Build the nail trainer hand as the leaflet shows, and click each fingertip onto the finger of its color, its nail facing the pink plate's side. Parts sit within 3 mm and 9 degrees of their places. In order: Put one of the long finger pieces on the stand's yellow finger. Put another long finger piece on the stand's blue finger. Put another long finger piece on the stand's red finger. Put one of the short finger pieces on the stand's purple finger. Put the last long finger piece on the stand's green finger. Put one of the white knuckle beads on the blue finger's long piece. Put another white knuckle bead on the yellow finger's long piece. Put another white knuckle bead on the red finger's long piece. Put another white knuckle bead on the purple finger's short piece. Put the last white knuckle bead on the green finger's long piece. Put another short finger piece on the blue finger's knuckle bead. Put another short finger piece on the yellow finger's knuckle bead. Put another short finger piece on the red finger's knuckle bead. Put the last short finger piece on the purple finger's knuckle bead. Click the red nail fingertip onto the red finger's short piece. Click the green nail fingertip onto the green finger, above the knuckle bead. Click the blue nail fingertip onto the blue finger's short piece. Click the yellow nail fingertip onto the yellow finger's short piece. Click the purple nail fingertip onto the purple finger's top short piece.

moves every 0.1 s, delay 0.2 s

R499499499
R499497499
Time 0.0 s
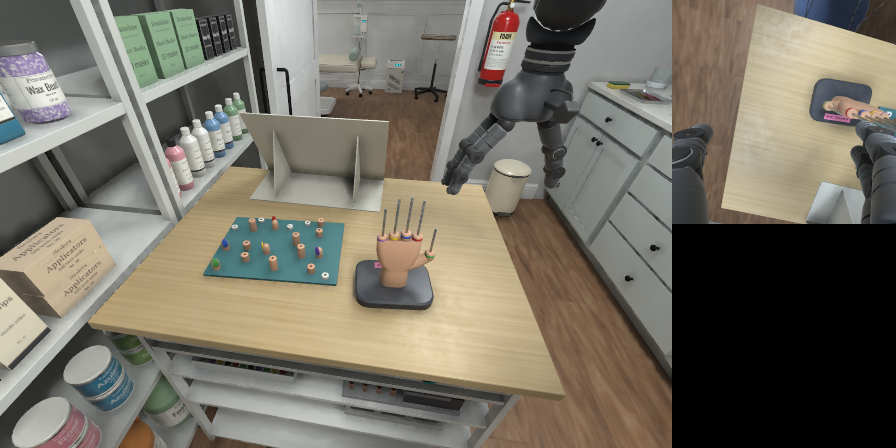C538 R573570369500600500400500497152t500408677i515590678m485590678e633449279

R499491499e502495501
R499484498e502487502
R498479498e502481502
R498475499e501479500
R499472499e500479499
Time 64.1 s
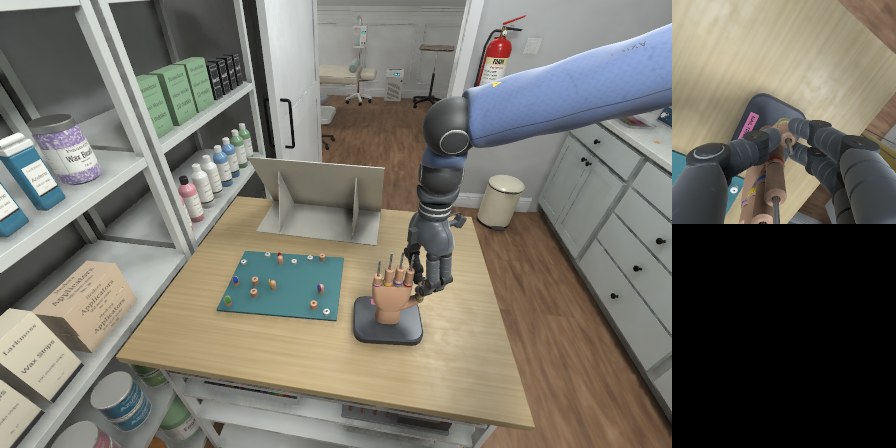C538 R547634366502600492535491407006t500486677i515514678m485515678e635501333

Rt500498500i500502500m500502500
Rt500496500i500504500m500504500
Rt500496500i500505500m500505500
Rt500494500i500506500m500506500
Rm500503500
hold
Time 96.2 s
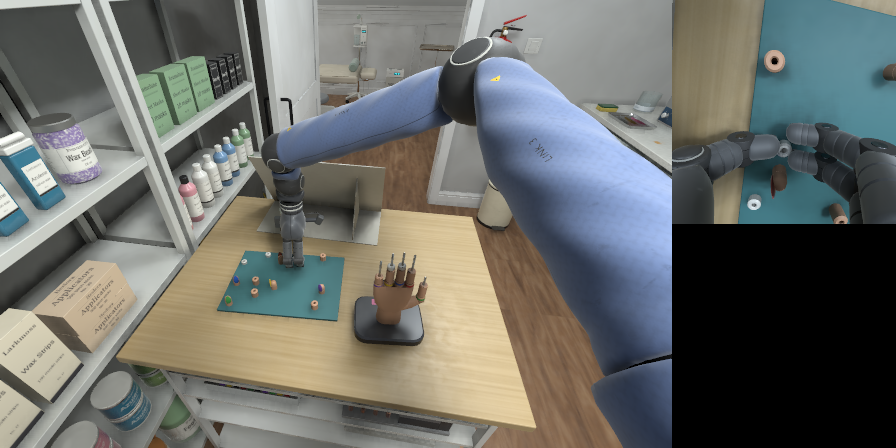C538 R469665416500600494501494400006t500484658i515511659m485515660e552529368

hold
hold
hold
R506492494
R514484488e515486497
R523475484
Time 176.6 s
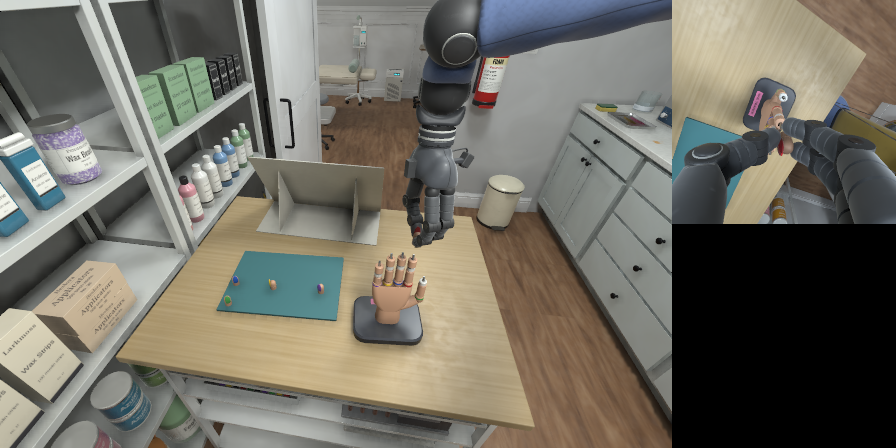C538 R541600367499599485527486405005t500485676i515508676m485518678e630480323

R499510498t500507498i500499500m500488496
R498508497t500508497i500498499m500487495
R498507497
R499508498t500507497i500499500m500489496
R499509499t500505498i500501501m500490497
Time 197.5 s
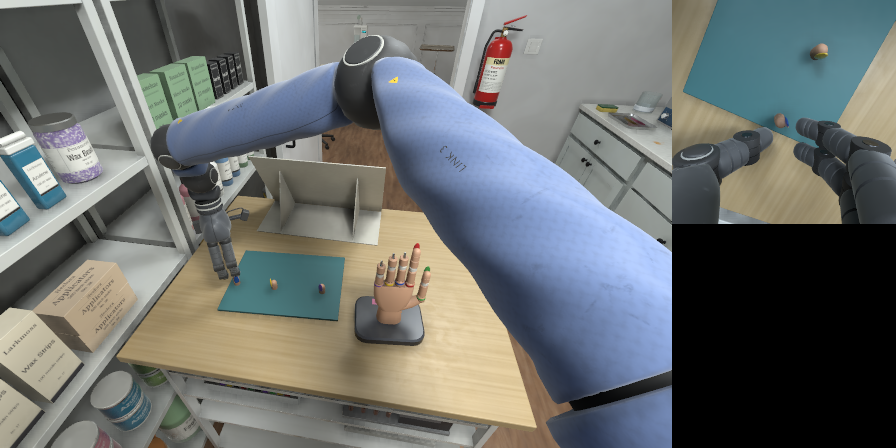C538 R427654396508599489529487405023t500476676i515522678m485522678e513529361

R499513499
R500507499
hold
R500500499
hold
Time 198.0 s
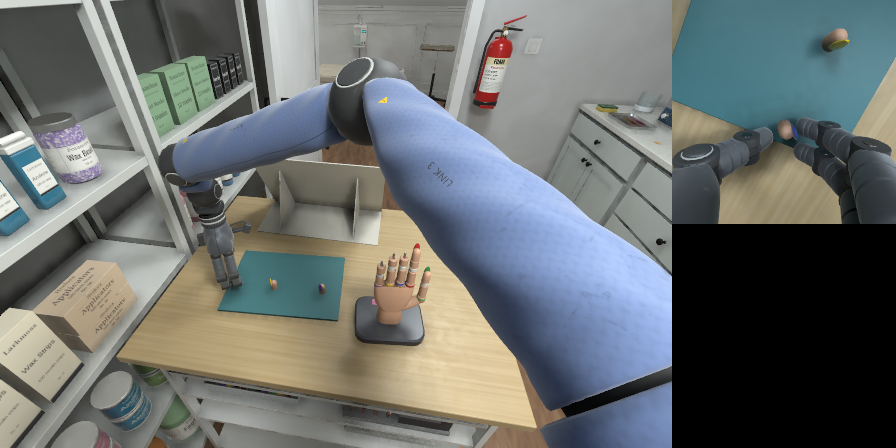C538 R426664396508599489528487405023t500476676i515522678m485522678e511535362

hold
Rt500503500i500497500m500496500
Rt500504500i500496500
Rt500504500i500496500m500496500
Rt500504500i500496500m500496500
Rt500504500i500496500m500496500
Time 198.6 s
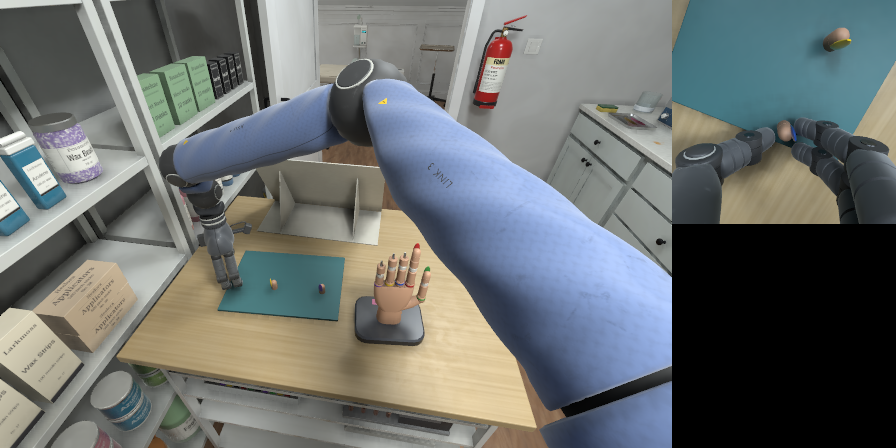C538 R426664396508599489528487405018t500479676i515520678m485519678e511535362

Rt500504500i500496500m500496500
Rt500502499i500498499m500499499
Rt500507497i500494497m500496498
Rt500512495i500490496m500493497
Rt500512495i500490496m500492497
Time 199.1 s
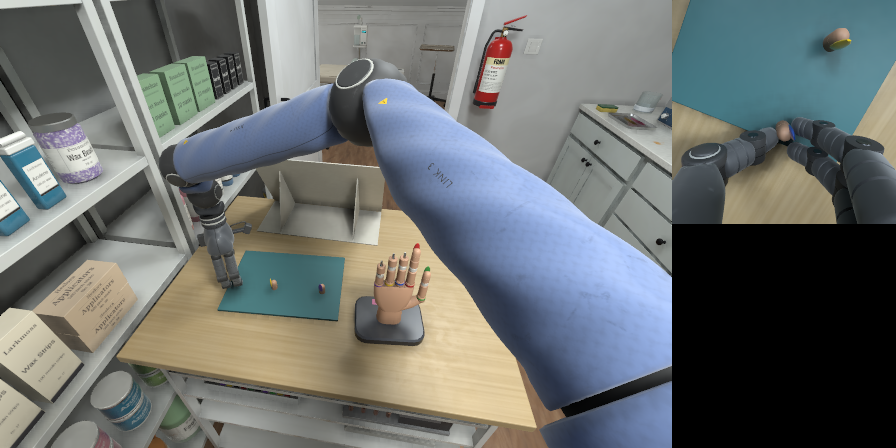C538 R426664396508599489528487405011t500482676i515517678m485514677e511535362

R500497498t500512495i500488496m500494498
R500488498i500487496m500496499
R501479499
R506475497i500486495
R513473495500498500500i500485495m500499500
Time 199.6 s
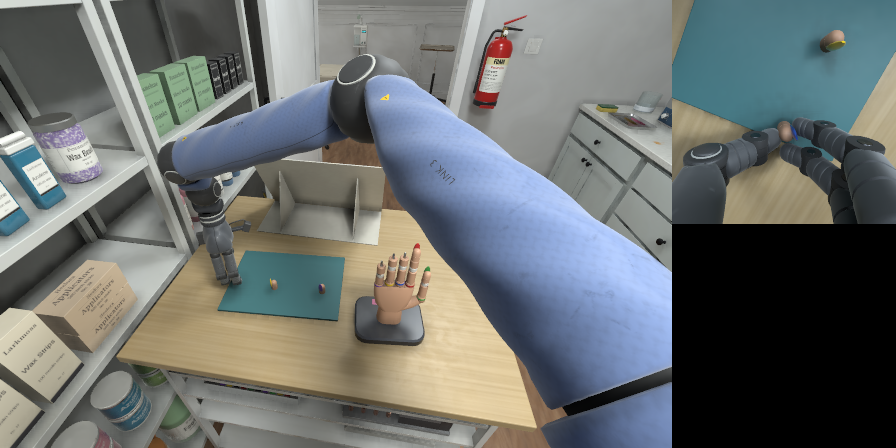C538 R426661396508599489528487405004t500486675i515518678m485506674e512534361

R527470492500493500500
R539465490500487500500
R546463486499479500500
R549462483499471499500e539454493
R551463483499464499500e537450488
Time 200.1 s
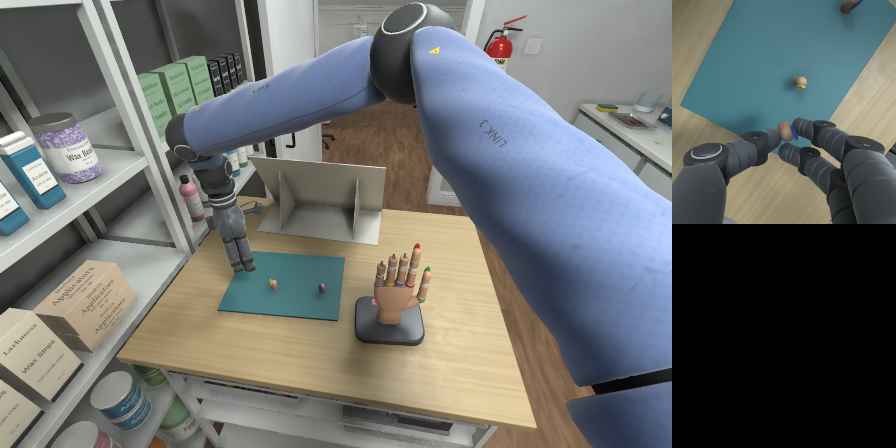C538 R440644392509599491542488410003t500486675i515518678m485505674e525520362

R551464484499458499500
R551467483499455499500
R550469482499454499500
R550470483499453499500e541456476
R548471484499453499500
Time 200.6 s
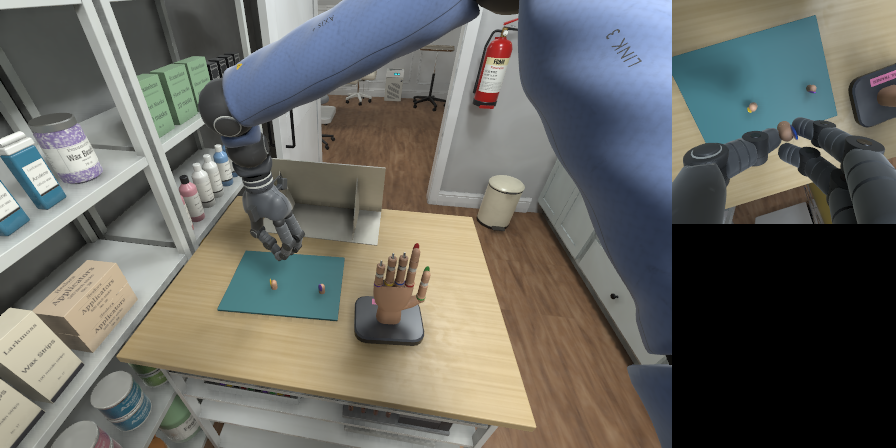C538 R468626384513599501592488464003t500486675i515518678m485505674e549492356

R549471485499454499500
R551470485499455499500
R553470485499456499500e559471466
R555471484499458499500t500510496i500484494e563475462
R555475483499464499500e564483462
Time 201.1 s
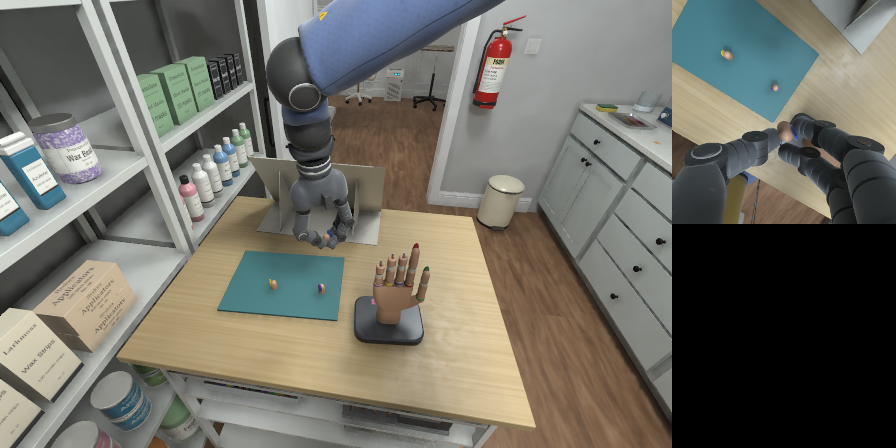C538 R497610376508599511586487550003t500486675i515518678m485505674e576470340

R554479483499470499500e563491464
R551484484499477499500e559496466
R546488484499485499500
R535492487499493499500e544511481
R523496491500498499500e535519494
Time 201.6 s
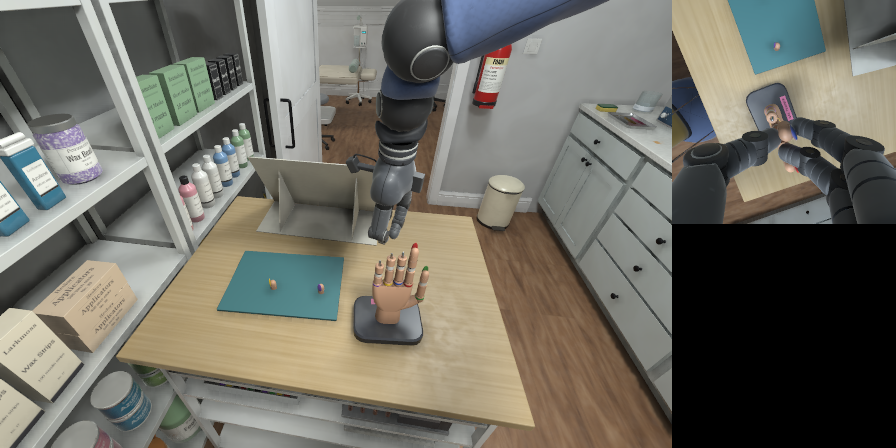C538 R526598368501599514544487589003t500485675i515518678m485505674e610461319

R511499496e519514501
R502499499499500499500
hold
hold
hold
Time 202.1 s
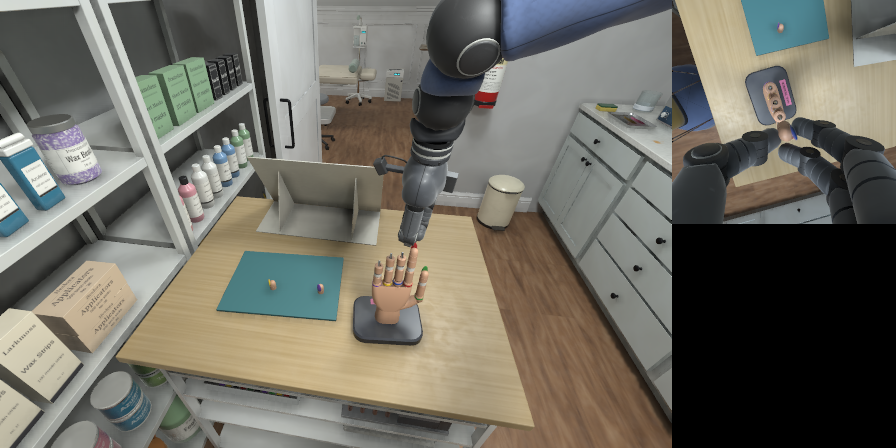C538 R535597365501599513539487591003t500485675i515518678m485505674e625466313

hold
Rt500509497m500507501
hold
Rm500507501
Rt500510496m500508502
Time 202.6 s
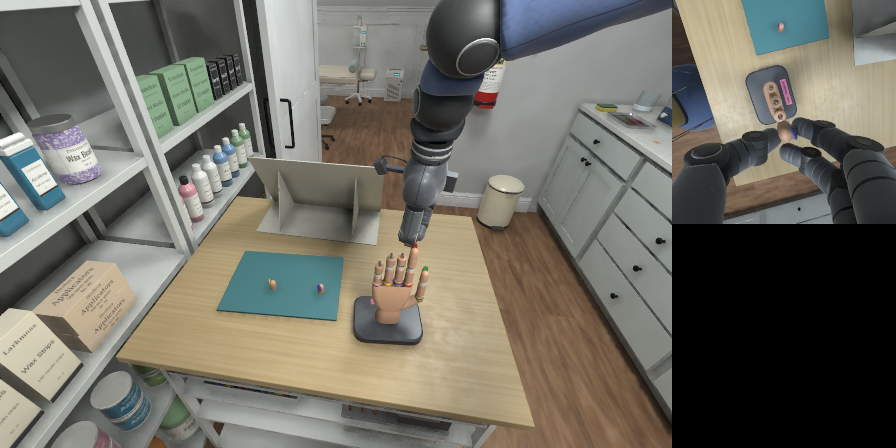C538 R536597365501599513540487591005t500485676i515517678m485508675e625466313

Rm500508502
Rm500508501
Rm500507501
hold
hold
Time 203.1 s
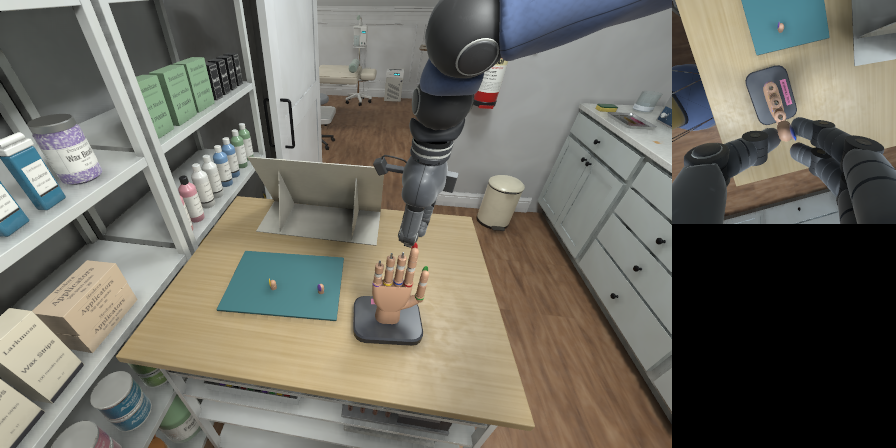C538 R536597365501599513540487591011t500485676i515517678m485519677e625466313

hold
hold
R498498499
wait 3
R498512499499503500500e502513512
R498523499497506500500e505529525
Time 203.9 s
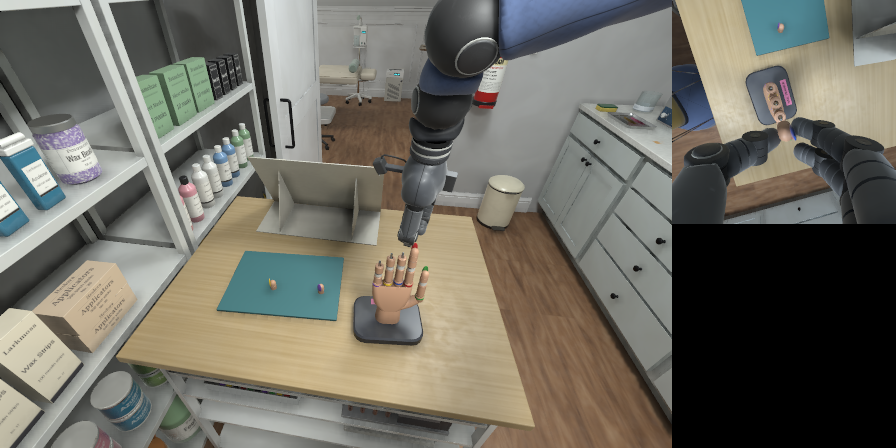C538 R535597365501599513540487591012t500485676i515517678m485522677e625465313

R498521500e506527521
R498513500e503515511
R498510497m500508501
R498509496m500508501
R498510498m500508500
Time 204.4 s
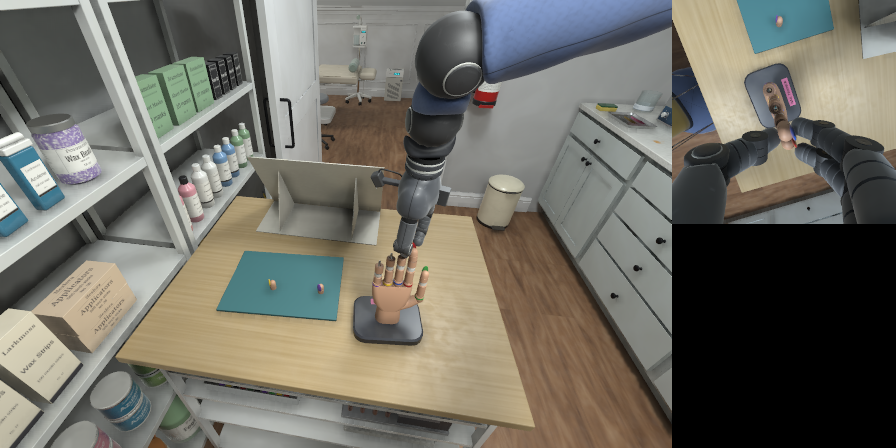C538 R535606365502599510545490589013t500485676i515517678m485524677e625474321

R499509499m500508500
R499507499m500508500
R499504499
hold
R499504500500500499500
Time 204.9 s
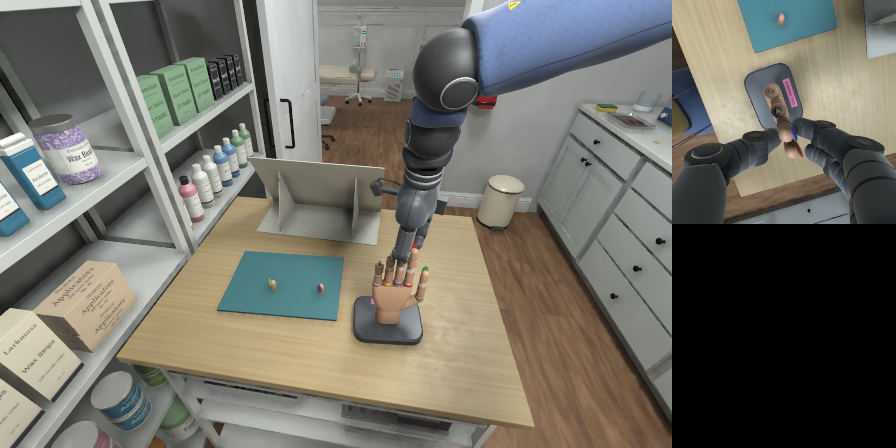C538 R535609365502599511544490589018t500486675i515517678m485537678e626476324

hold
hold
R500500499
R500497499
hold
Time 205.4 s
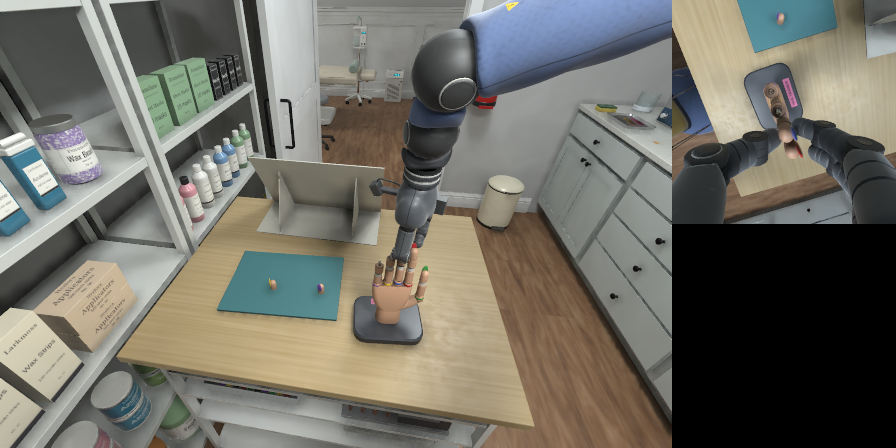C538 R535609365502599511544490589020t500486675i515517678m485539678e625476324

R499498498
hold
hold
Rt500507497i500488496m500499500
Rt500502499i500496499m500499500
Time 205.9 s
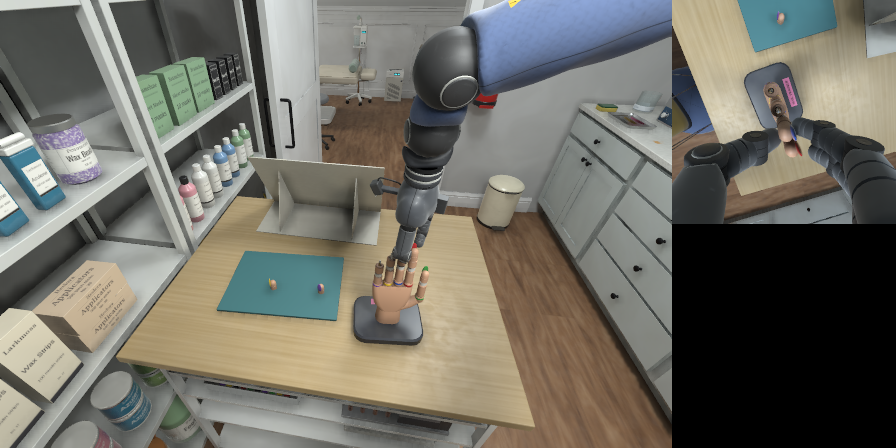C538 R535609364502599510544490589020t500485676i515517678m485539678e625476323

Rt500499500i500501500m500501500
Rt500498500i500502500m500503500
Rt500497500i500503500m500505500
Rt500496500i500504500m500505500
Rt500481500i500517499m500512500
Ri500515499m500508500
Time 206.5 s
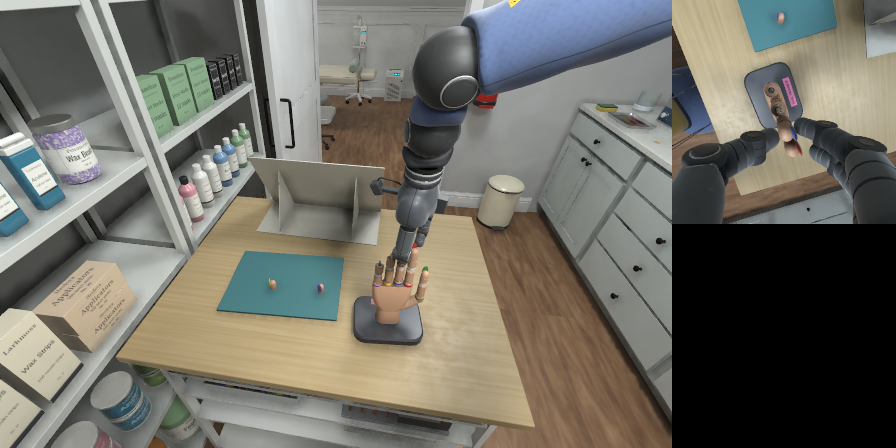C538 R535609364502599510544490589025t500483676i515520679m485541678e625476323

Rt500486501i500511500m500503500
Ri500503500m500497500
Rm500494500
Rt500499500m500493500
Rm500493500
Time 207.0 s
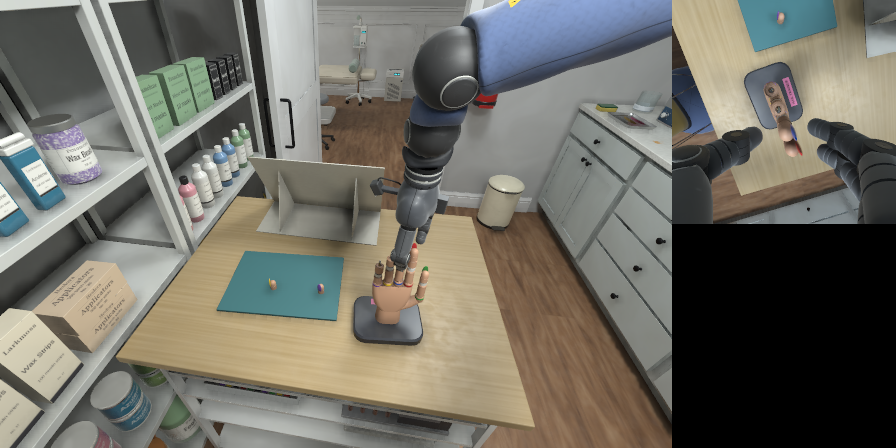C538 R535609364502599510544490589056t500464677i515535678m485549678e625476323

Rm500493500
R499497499m500493500
R499488499m500494500
R499478499
R498473499e504489486
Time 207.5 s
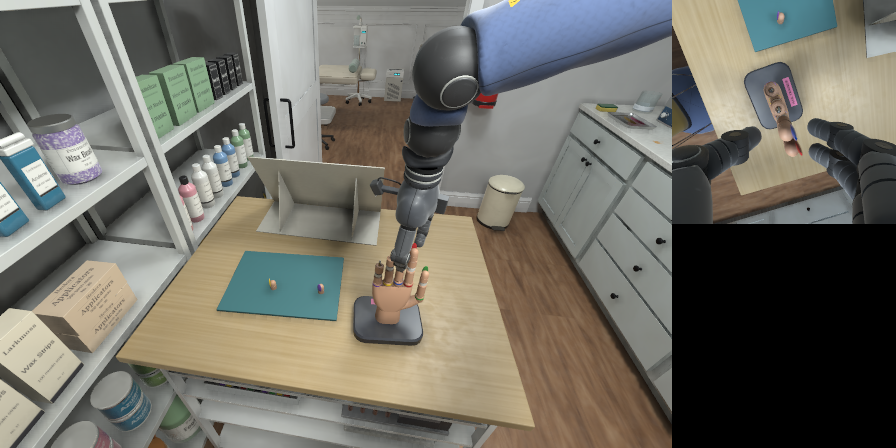C538 R535608364502599510544490589052t500463677i515535678m485539678e625475323

R498475498e503489487
R498484499
hold
hold
hold
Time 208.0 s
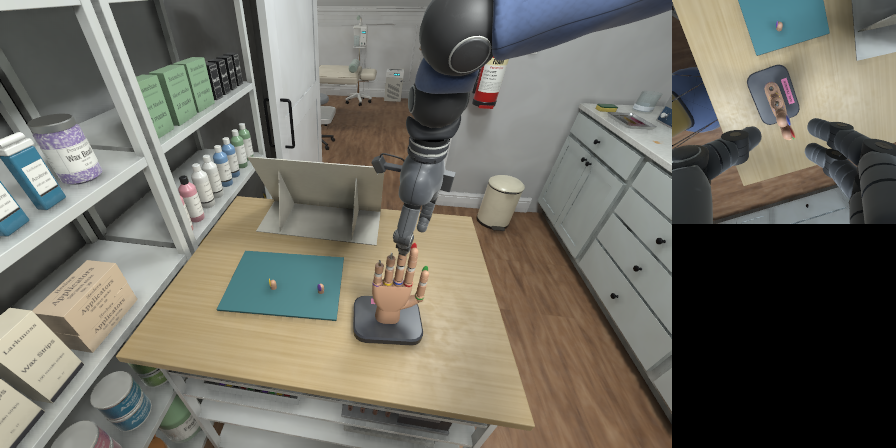C538 R535597365502599511544489589050t500463677i515535678m485536678e626470317

R490497501t500505500i500496500m500495500
R478497505500502500500t500512500i500488500m500488500
R464502510500505500500t500512500i500488500m500488500
R453510513500509500500t500504499i500497499m500497499e457501530
R449519516501514500500t500503500i500498500m500497500e449506535
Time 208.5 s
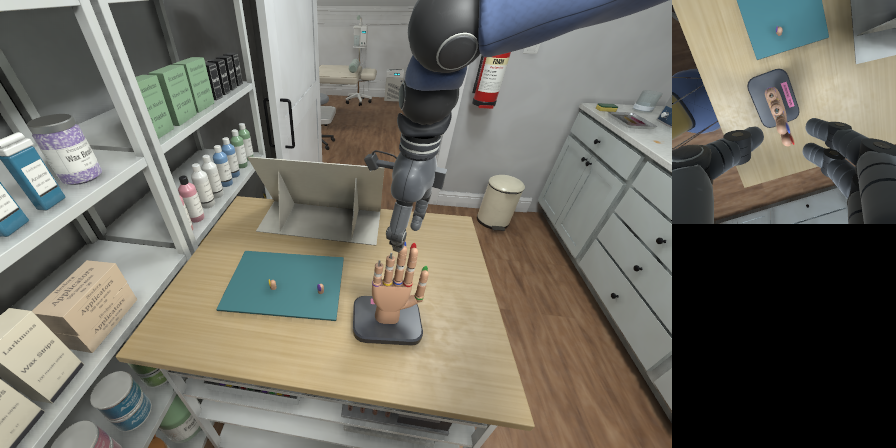C538 R530597366502599510545490588040t500468677i515531678m485531678e621469320

R448526516501519500500t500504499i500497499m500497499e447515538
R448532514501524500500t500510497i500492498m500492498e446522539
R449536513502527501500t500501500i500499500m500499500e445527538
R450538514502528501500t500504499i500497499m500497499
R451538514502529500500t500496502i500502502m500502502
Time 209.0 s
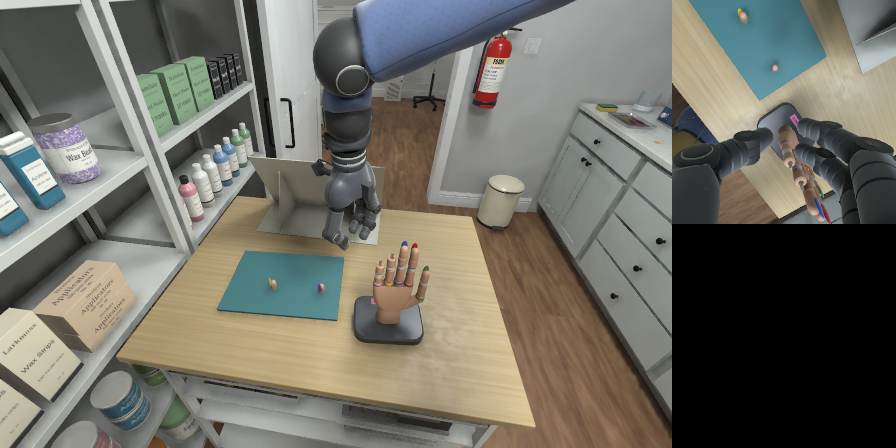C538 R504609375506599509570489570021t500478675i515522677m485522677e592474339

R452539515502529500500i500501501m500502501
R454539515502527500500m500502501
R455540515502525500500
R455539515502521500500e450541518
R457537513502516500500e453537513
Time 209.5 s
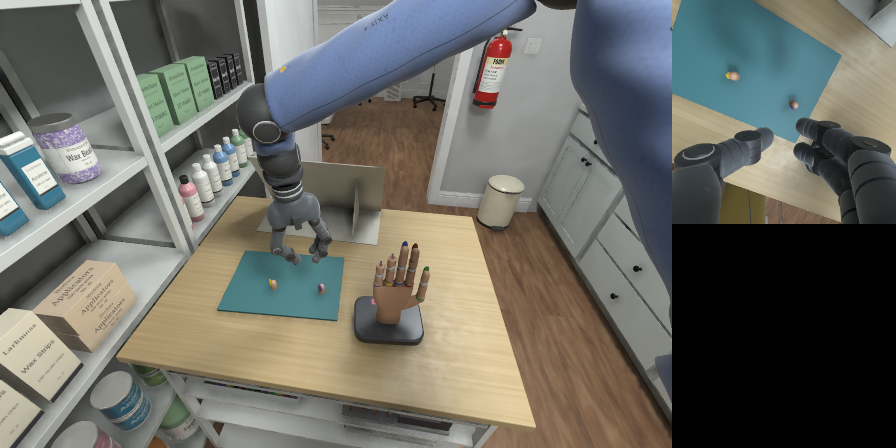C538 R478631383512599505596488524023t500477677i515522678m485522678e561493356

R461533510502510500500e459534509
R471525507502505501500e471526506
R482516505501502501500
R492506503
hold
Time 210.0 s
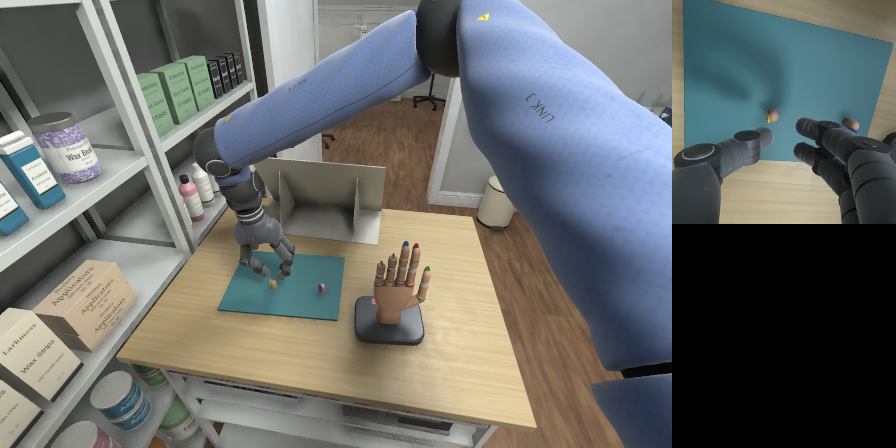C538 R456650389514599503599486498023t500476677i515522678m485522678e538511362

R500499499
hold
hold
hold
hold
